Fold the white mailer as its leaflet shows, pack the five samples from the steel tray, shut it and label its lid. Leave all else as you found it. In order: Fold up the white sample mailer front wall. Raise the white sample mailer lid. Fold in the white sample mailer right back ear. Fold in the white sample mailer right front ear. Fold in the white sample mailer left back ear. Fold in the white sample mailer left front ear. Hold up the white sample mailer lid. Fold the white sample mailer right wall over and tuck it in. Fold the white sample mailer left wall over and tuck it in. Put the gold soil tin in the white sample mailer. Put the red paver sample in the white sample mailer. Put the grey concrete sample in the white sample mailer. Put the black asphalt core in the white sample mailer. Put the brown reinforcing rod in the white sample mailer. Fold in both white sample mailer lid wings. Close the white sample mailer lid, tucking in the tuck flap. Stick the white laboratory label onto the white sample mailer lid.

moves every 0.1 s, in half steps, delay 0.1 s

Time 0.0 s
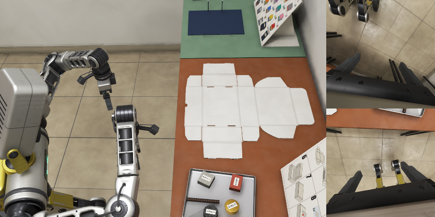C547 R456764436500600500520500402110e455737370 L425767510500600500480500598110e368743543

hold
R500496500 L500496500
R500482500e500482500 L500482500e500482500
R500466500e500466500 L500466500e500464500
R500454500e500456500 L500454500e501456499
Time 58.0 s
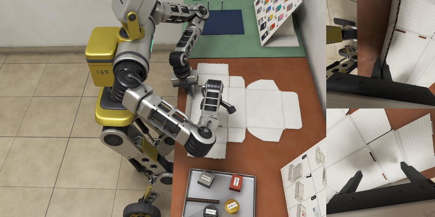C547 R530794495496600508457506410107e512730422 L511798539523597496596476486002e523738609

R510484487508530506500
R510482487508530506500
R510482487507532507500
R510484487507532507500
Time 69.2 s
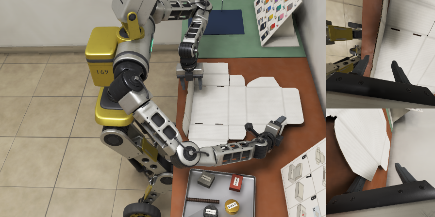C547 R598792483557537573523407530080e501750424 L514784537506600500599494486069e527729607

L543486463501500510500
L547498462501500507500
L547508462
L548514463
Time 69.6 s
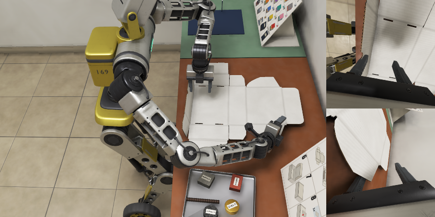C547 R598792483557537573523407530080e501750424 L523783529500600501599500486069e531728600

L547520468500500500504
L531530478
L516538487e500510489
L507542496499500499497
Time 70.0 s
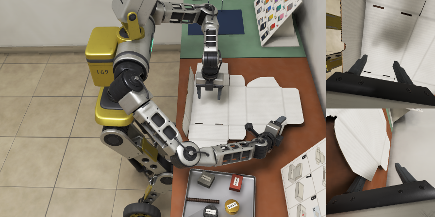C547 R598792483557537573523407530080e501749424 L530789524499600501599501486073e532730595

L503546500
L499548501
L499544501
L500532500
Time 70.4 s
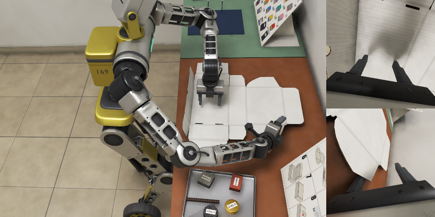C547 R598792483557537573523407530080e501749424 L531799524500600501599500486070e530734595

L500520500
L500514500
L500514500
hold
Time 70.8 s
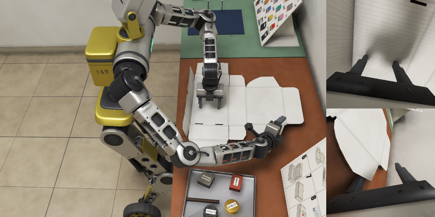C547 R598792483557537573523407530080e501749424 L531803524500600501599500486070e529736595

hold
hold
L500504500
L500510500
L500514500
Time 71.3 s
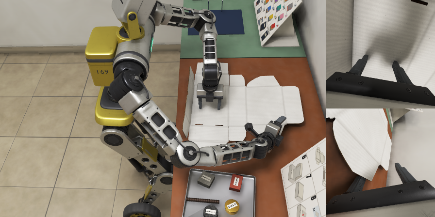C547 R598792483557537573523407530080e501749424 L531804524500600500599500486070e529736595

L500514500
L500516500
L500518500
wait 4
R501490501499498496500
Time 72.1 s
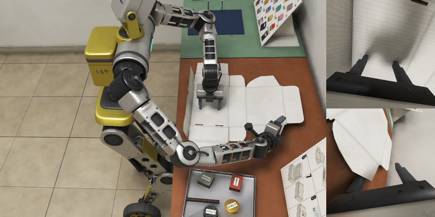C547 R598792483557537573523407530080e501749424 L531804524500600500599500486070e529736594

R500480503501496490500
R500476500501496487500
R499478501501496487500
R497476503501494487500
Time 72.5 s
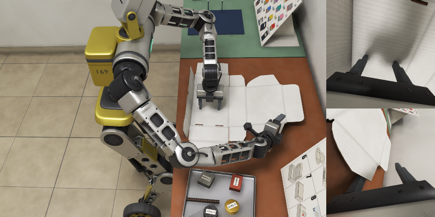C547 R598787484558533575515406530080e499750423 L531804524500600500599500486070e529736594

R493476504500494486497
R490476504500492483507
R487476507502492482508
R486476508502490482500
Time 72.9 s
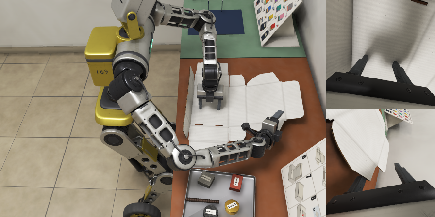C547 R596782484557526578502405531077e497752422 L531804524500600500599500486070e529736594

R484476507502490482506
R484478507500490480500
R482478507499490479505
R477478508499486476500
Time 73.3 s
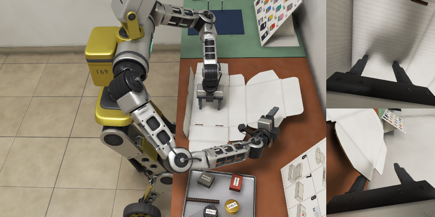C547 R592777485555518582486406531069e493754421 L531804524500600501599500486070e529736594

R474480511497484475505
R470482513497484472500
R469482514497484472505
R469486514496484473500
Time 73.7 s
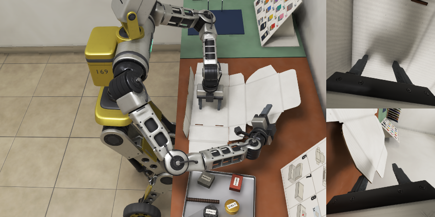C547 R586772487549510586464412531060e490756422 L531804524500600501599500486070e529736594

R469488514494484472504
R466488514493482470500
R465490515492482472505
R466490514492484472500
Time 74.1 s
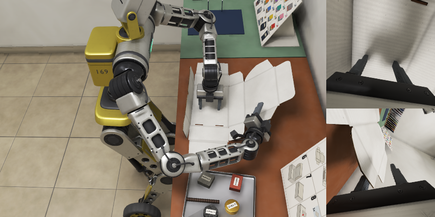C547 R580769490541505591442424530050e488758421 L531804524500600501599500486070e529736594

R466492514494486472504
R465494515493486470500
R460496520492486472504
R462496518492488472500
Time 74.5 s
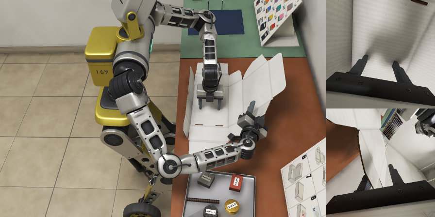C547 R572767492532503595424442528039e485759421 L531804524500600501599500486070e529736594

R463496517492490472490
R463498517493490470493
R465500515492492469497
R465502515492492469500
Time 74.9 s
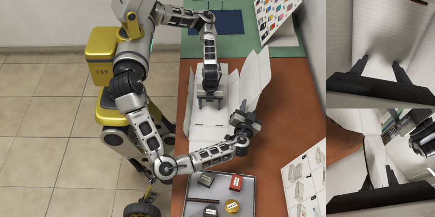C547 R563765496526502597410465525031e481761420 L531804524500600500599500486070e529736594

R469500514492492472500
R482500510494496483500
R494502506
R499504504500498500500
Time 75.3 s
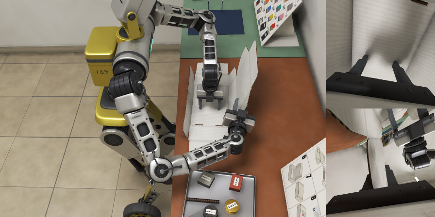C547 R559765497524503597405479524027e478761420 L531804524500600501599500486070e529736594

hold
R501504504
hold
hold
hold
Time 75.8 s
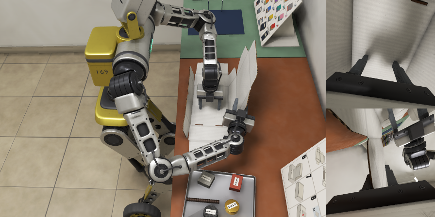C547 R559765497524502597405480524027e478762420 L531804524500600501599500486070e529736594

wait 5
R501504504500494503491
R501504504503490503483
R503504503503490503500
R503504500503492503490
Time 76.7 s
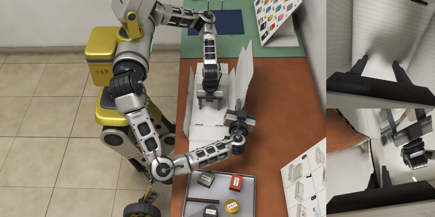C547 R559765498518501598404478518010e481762421 L531804524500600500599500486070e529736594

R503504500503492503500
R503506500503490503500
hold
hold
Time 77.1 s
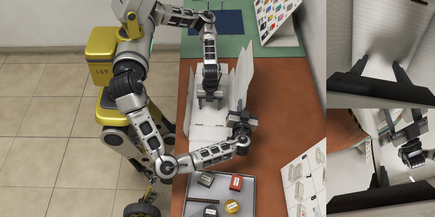C547 R560766498513500599403477513003e484761423 L531804524500600500599500486070e529736594

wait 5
L503504500
L504488499
L507472501
L506460506
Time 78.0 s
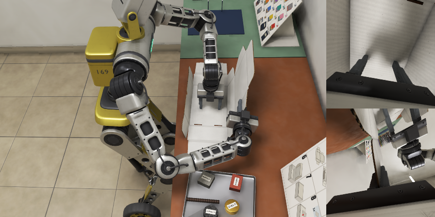C547 R559766498513500599404476512003e484762423 L532801524500600500599500486070e530735595

L503450514
L500442523
L500438528
L500442531500498500503
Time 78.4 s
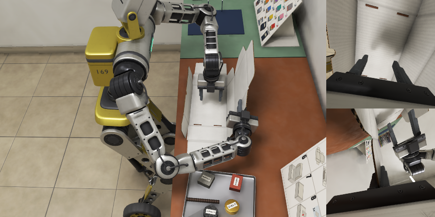C547 R559766498513500599404476512003e483761423 L532787529500600500599500486071e530729600

L500458542500490500500
L503476554500480500503
L504490561499474501500
L505496565500472500504
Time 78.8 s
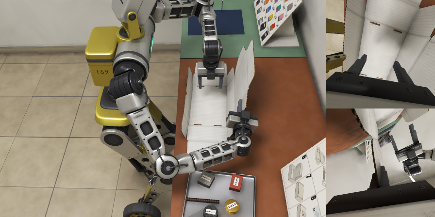C547 R560766498513500599404476512003e483761423 L533782539500600500600500499076e526725611

L504498566500470500500
L504498566500470500504
L507498567501470501500
L508498568501470501504
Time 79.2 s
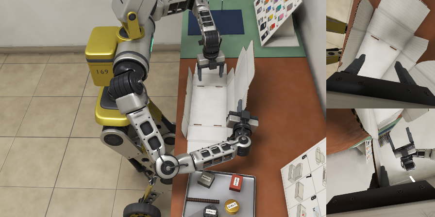C547 R560766498513500599404476512003e484761423 L534782554500600500598500521084e518724624

L507498567500470500500
L507498567500470500503
L507498564500470500500e456480541
L507500558500468500503e459480535
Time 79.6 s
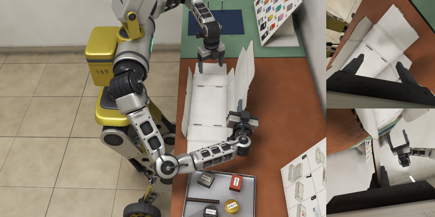C547 R560766498513500599404476512003e484762423 L535781568500600500590500543091e507720635

L507504550500468500500
L507506544501466501500
L508506540500466500500
L508506540500466500505
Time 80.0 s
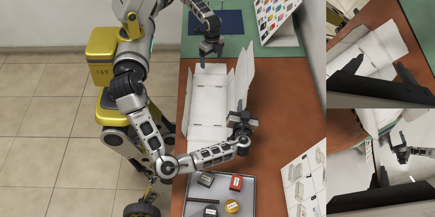C547 R560766498513500599404476513003e483762423 L537782578500600499576500565094e500718640

L508506542500466500500
L510506541500466500503
L508506540500466500500
L508508540500466500500
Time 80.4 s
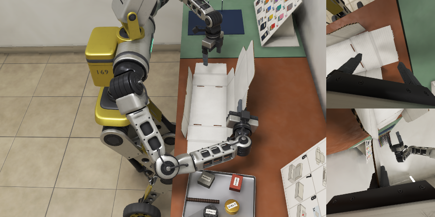C547 R560766498513500599404476513003e483762423 L539783587500600499557500582102e494717643

L508508540501466499500
L508506540501466499505
L508506540500466500500
L508506540500466500503
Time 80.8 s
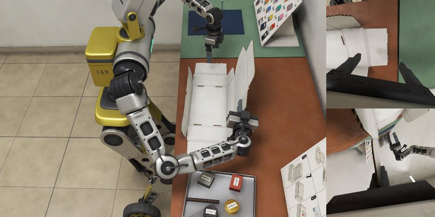C547 R560766498513500599404476513003e483762423 L541785596501600500534500594107e490715645

L508506540500466500500
L507506538501468501500
L503504523500480500500
L501502507500494500500
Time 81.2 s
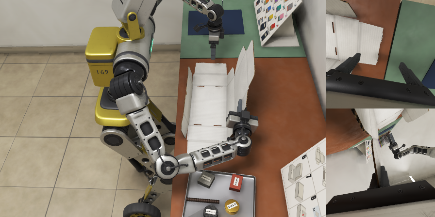C547 R560766498513500599404476512003e483762423 L542786603500600500513500599110e487714646

hold
hold
R487498501499500487500
R476494501497500477500
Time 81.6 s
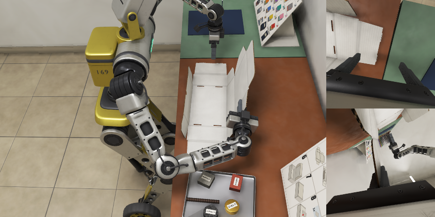C547 R559766498513500599403480513003e483762422 L542786603500600500513500599110e487715646

R470494501497500475500
R470496501497500475500
R469498503496500473500
R469500503496500473500
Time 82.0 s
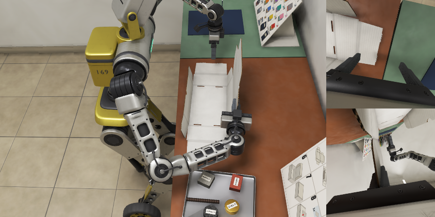C547 R552765498514500599401498514003e477763420 L542786603500600500513500599110e487715646

R469502503496498473500
R469502503496498473500
R467504504496500473500e473500490
R466506503496500473500
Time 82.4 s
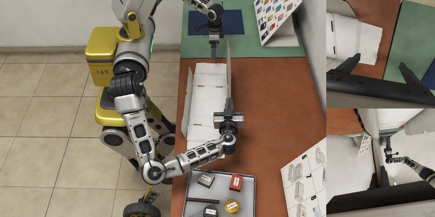C547 R545764499514500599403518514003e471764419 L542786603500600500513500599110e487715646

R467510501496498473500
R470512501496498473500
R469514503494500475500
R469516503494500475500
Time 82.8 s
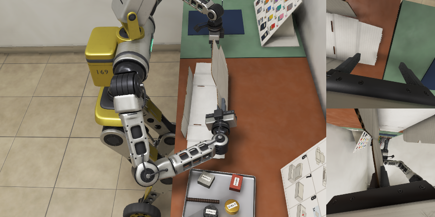C547 R538765500514500599408537513003e464764418 L542786603500600500513500599110e487714646

R470518501496500476500
R472520503496500476500
R472524503494498475500
R475528503494498475500
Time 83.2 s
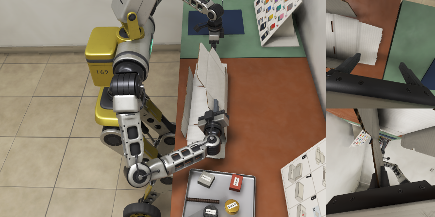C547 R531768501513499599418556511003e458766419 L542786603500600500513500599110e487714646

R475530503496500476500
R475532503496500476500
R477534503494500477500
R479526501494500477500
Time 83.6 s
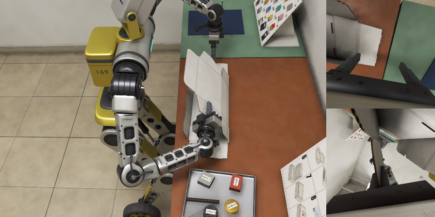C547 R526773502513499599429569510003e452767421 L542786603500600500513500599110e487715646

R484516501
hold
hold
hold
R494510500496500493500
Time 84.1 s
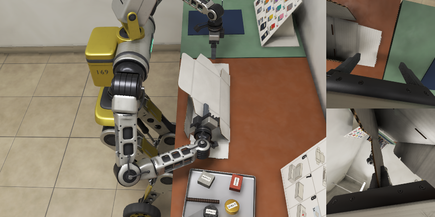C547 R524774502513499599433573509003e450767421 L542786603500600500513500599110e487715646

R489516500494500486500
R486520500493500484500
R487520499493498484500
R487520499492498483500
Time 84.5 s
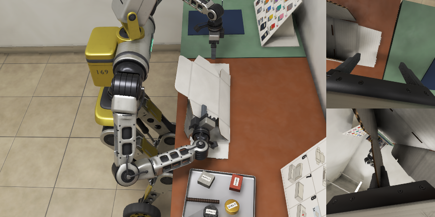C547 R521778502511501599442581506003e447768422 L542786603500600500513500599110e487714646

R486520500492498483500
R487518501492498486500
R487520501492498486500
R487522501492498486500
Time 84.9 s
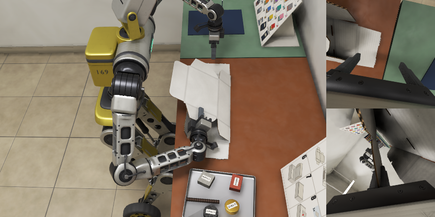C547 R518781502511504599451587501003e445768423 L542786603500600500513500599110e487714646

R487524501492498486500
R486524500493498487500
R486524500493498490500
R490520501493498496500
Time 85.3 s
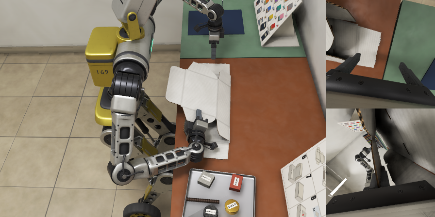C547 R516784503511506599463593498003e443768424 L542786603500600500513500599110e487714646

R494514500
hold
hold
hold
